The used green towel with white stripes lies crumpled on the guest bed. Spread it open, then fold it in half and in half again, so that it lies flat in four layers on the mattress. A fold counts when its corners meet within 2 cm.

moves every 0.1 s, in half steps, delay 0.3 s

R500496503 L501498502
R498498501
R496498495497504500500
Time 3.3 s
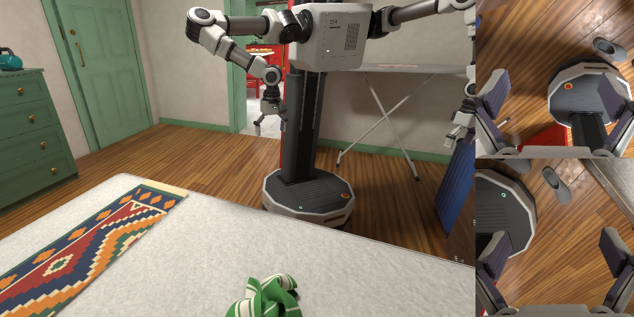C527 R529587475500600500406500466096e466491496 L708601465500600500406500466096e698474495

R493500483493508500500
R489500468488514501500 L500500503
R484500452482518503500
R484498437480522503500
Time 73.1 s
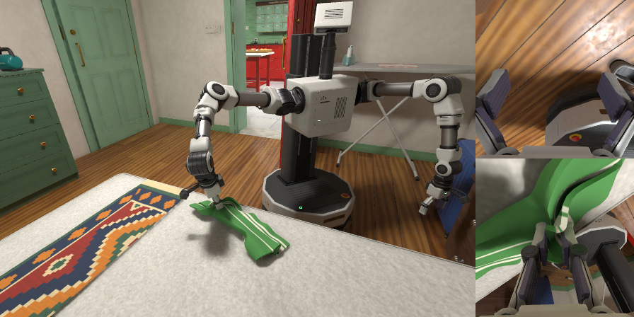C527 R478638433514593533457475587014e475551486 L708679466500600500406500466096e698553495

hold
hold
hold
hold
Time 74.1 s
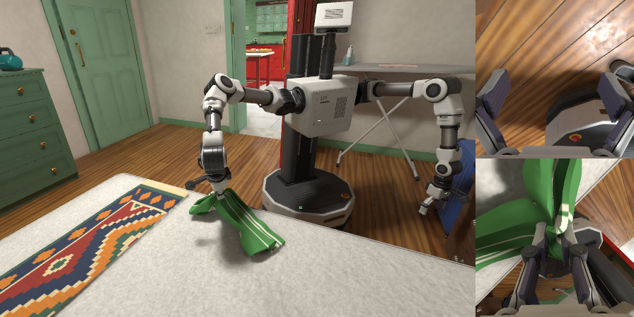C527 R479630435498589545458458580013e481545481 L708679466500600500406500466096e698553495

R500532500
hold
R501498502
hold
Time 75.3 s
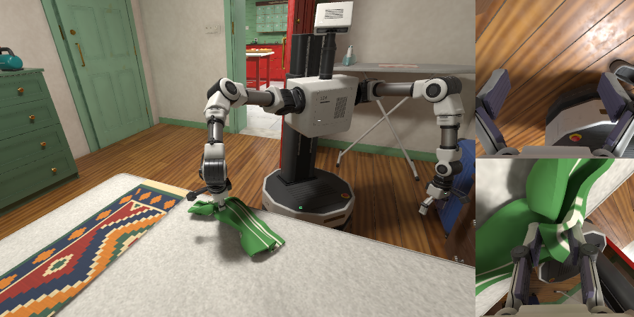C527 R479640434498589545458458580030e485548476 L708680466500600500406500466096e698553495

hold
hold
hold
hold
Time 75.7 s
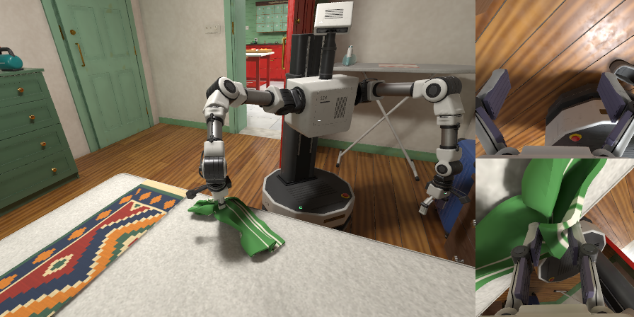C527 R479638435498589545458458580030e484547477 L708680466500600500406500466096e698553495

R502460493
R505428484498500501503
R518418474496494501500
R531440472492486499506
R551464465486478498500
R566482461482472499506
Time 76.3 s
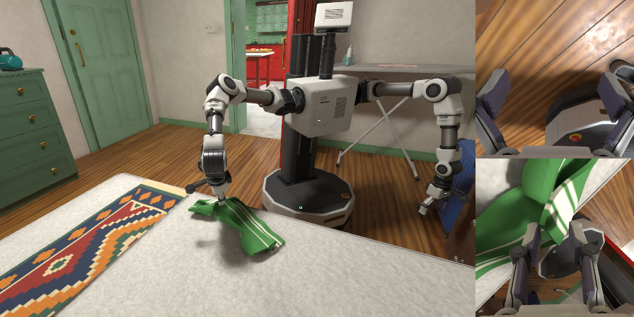C527 R479630432498589545458459581033e484545478 L708679466500600500406500466096e698553495

R577494460480466500500
R581498458479464498506
R579498459478466497500
R578498457478466497505
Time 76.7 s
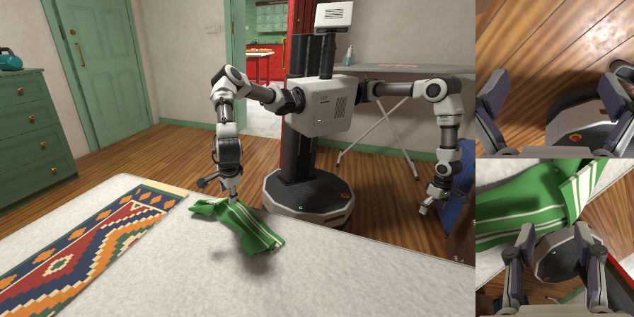C527 R490624425492593535445466576045e489537476 L708679466500600500406500466096e698553495

R581502455478468497500
R582510452479470495500
R584524448482480493500
R583538444487492490500
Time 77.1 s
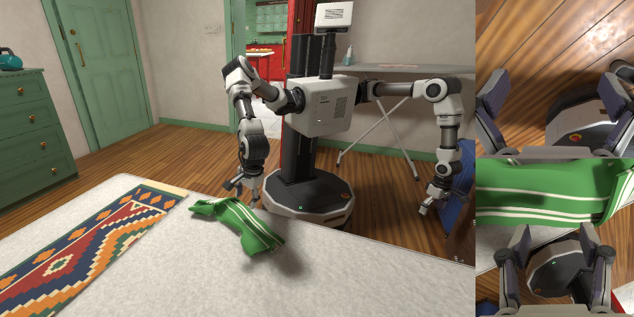C527 R505624416486597520428476565056e499529472 L708679466500600500406500466096e698553495

R585548440490498487500
R580550441492500486500
R553532461
hold
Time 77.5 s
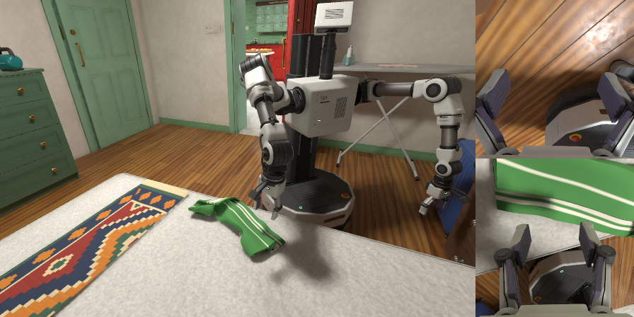C527 R521630406488599509420485558056e514527465 L708679466500600500406500466096e698553495

R503500500
hold
hold
hold
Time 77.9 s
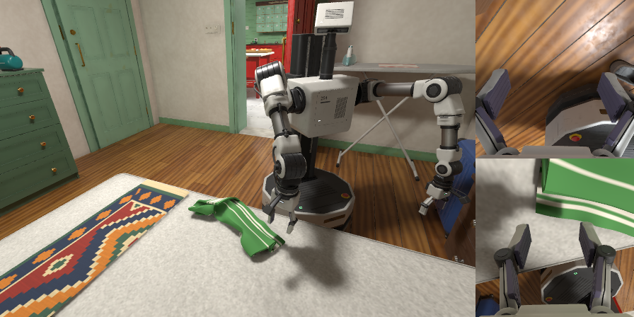C527 R530635399493600507420490559056e526532458 L708680465500600500406500466096e698552495

R501518502
R501538502
R501554502
R500552503
R500546503
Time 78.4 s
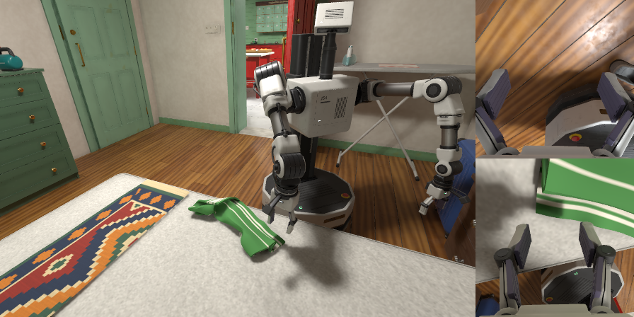C527 R530636399494600506420491559056e525533457 L708679466500600500406500466096e698552495

R500538503
R501522502
hold
hold
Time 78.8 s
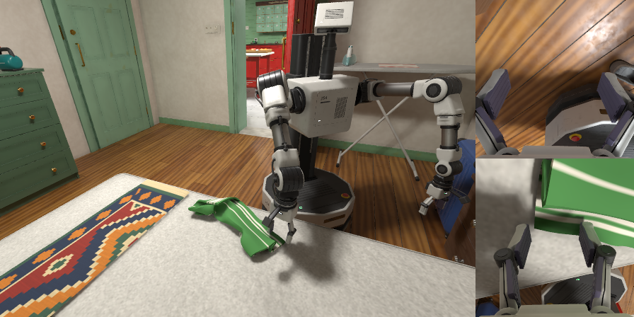C527 R530647399493600507420491559056e527539454 L708680465500600500406500466096e698552495

hold
R498508504
R495506506501500502490
R488506511501500502490
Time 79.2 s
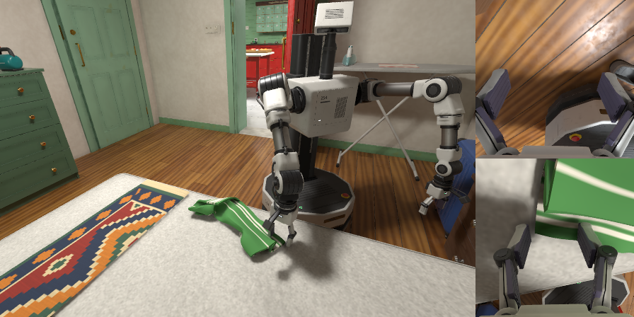C527 R530649399494600505419492559057e528541453 L708680466500600500406500466096e698553495

R480506517501500502490
R475506521503500500490
R477506522504502502490
R477506522504502502490
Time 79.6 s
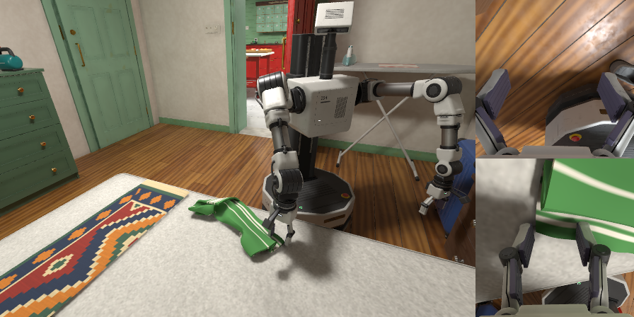C527 R530648399494600504419493558049e527540454 L709680466500600500406500466096e698553495

R481506519504500502490
R487506512503500500490
R495506506501500502490
R498506504501500502490
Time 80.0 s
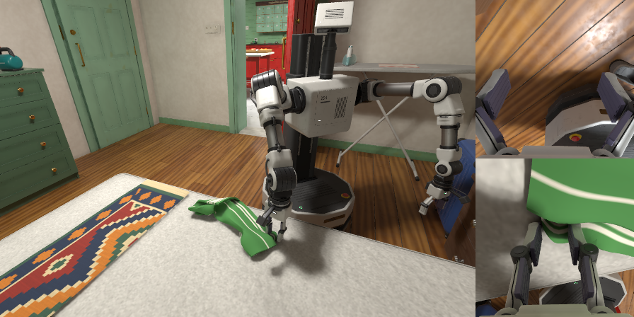C527 R526648402494600505420492559028e523539456 L708680466500600500406500466096e698553495

R500506503500500500491
R500506503502500499494
R500506503502500499494 L498500501
R500502503
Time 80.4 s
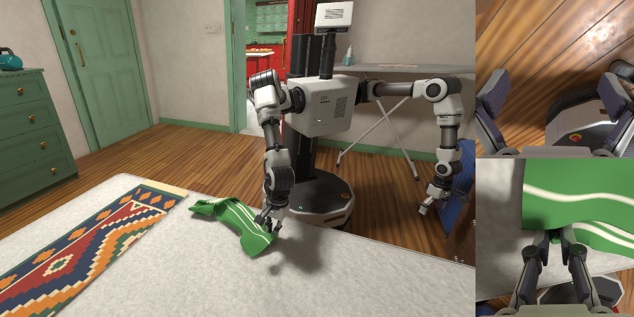C527 R525648403493600506420491559011e521538456 L708679466500600500406500466096e698553495

R500498503
R500498503499500498500 L500498500
hold
hold
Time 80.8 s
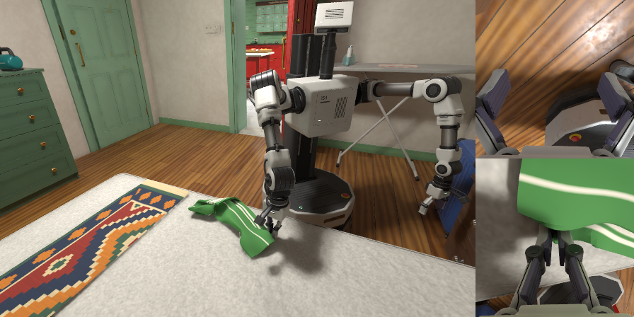C527 R525648403493600506420491559006e522539456 L708680466500600500406500466096e698553495

hold
R495458494502494503500
R492416486502488506500
R490386480503486508490
R490384483504486509500
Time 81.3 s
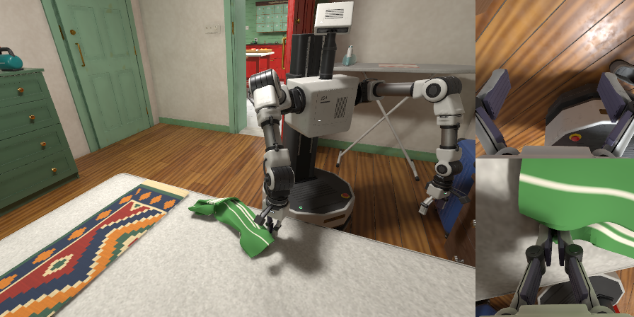C527 R525648403494600506420491559006e521538456 L708680465500600500406500466096e698553495

R487388480504486509500
R485390479506484511500
R482394479504484512500
R481392477502482516500
